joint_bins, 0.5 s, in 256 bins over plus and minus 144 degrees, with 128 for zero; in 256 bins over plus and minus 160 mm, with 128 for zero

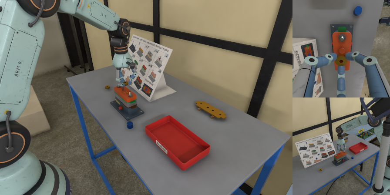R joints -31 23 93 -3 59 -125, 442 261 159, 1 0 -100, -92 39 -1, 24, tips 0 -20 145, 17 9 145, -17 10 145. Torso joints 307. Base. Camera 185 -496 568, 37 76 -53, 89 -46 -4

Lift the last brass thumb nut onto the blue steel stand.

124 131 123 127 130 171 15 128 128 128 127 128 128 129 127 128 128 128 128 128
